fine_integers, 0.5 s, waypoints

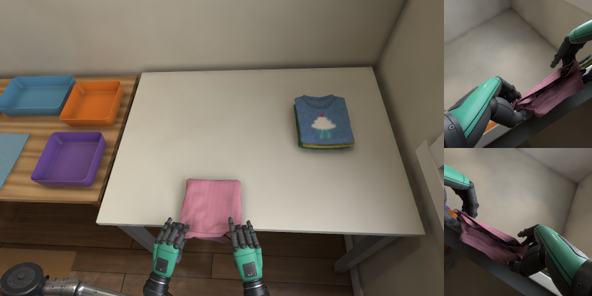R 560 -228 787, 88 25 -40, 38 11 92, 43, tips 15 23 125, 21 102 125, 4 59 126, -13 59 122, -28 90 109. L 561 -74 791, 89 -25 -39, -37 11 -92, 15, tips 15 -27 124, 21 -59 126, 4 -55 126, -12 -59 122, -28 -90 109. Base. Camera 315 -279 1642, 54 11 -84, 6 -99 -9
55998,-22834,78725,13203,17371,11445,4288,1538,2287,12459,2130,10227,12539,423,5923,12616,-1257,5902,12189,-2781,9003,10896,56104,-7366,79124,-13042,17417,-11501,1474,1521,-2725,12449,2124,-5888,12600,399,-5511,12553,-1221,-5910,12196,-2773,-9013,10892,0,0,0

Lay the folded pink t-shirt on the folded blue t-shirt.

56002,-22836,78712,13206,17372,11443,2005,1542,3019,12470,2144,10419,12521,415,4844,12574,-1253,4735,12205,-2752,9024,10899,56098,-7368,79111,-13043,17421,-11499,0,1522,-3648,12447,2152,-4660,12490,393,-4615,12520,-1219,-4747,12112,-2759,-9031,10898,2,-2,0
